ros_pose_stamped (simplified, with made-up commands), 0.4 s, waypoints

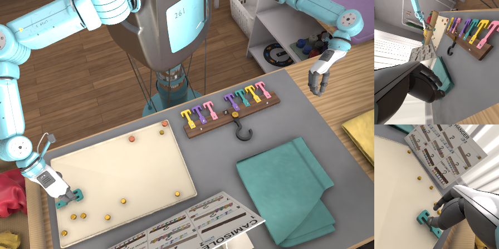R 191 -682 66, 0 0 -100, 99 -15 0, 11, tips 15 28 124, 15 66 125, 6 43 74. L 634 97 146, 44 -25 -86, 34 94 -10, 10, tips 15 -34 124, 21 -59 125, 4 -59 125. Base. Camera 651 -587 880, -34 35 -87, 77 63 -5
right_pose: {position: {x: 0.1906, y: -0.6818, z: 0.0663}, orientation: {x: -0.759, y: -0.651, z: -0.003, w: 0.000}}
right_gripper: {position: 0.0114}
right_thumb: {thumb_x: 0.0148, thumb_y: 0.0280, thumb_z: 0.1245}
right_index: {index_x: 0.0152, index_y: 0.0655, index_z: 0.1253}
right_middle: {middle_x: 0.0063, middle_y: 0.0432, middle_z: 0.0740}
left_pose: {position: {x: 0.6345, y: 0.0968, z: 0.1463}, orientation: {x: 0.153, y: 0.953, z: -0.094, w: 0.244}}
left_gripper: {position: 0.0100}
left_thumb: {thumb_x: 0.0149, thumb_y: -0.0342, thumb_z: 0.1245}
left_index: {index_x: 0.0211, index_y: -0.0591, index_z: 0.1251}
left_middle: {middle_x: 0.0040, middle_y: -0.0593, middle_z: 0.1253}
base: {forward: 0.0000, left: 0.0000, turn_left: 0.000}

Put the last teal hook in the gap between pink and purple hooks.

right_pose: {position: {x: 0.1823, y: -0.7002, z: 0.0537}, orientation: {x: -0.815, y: -0.579, z: 0.001, w: 0.002}}
right_gripper: {position: 0.0119}
right_thumb: {thumb_x: 0.0147, thumb_y: 0.0280, thumb_z: 0.1245}
right_index: {index_x: 0.0159, index_y: 0.0661, index_z: 0.1250}
right_middle: {middle_x: 0.0063, middle_y: 0.0434, middle_z: 0.0738}
left_pose: {position: {x: 0.6344, y: 0.0967, z: 0.1466}, orientation: {x: 0.154, y: 0.953, z: -0.094, w: 0.244}}
left_gripper: {position: 0.0105}
left_thumb: {thumb_x: 0.0147, thumb_y: -0.0341, thumb_z: 0.1242}
left_index: {index_x: 0.0212, index_y: -0.0593, index_z: 0.1252}
left_middle: {middle_x: 0.0040, middle_y: -0.0591, middle_z: 0.1250}
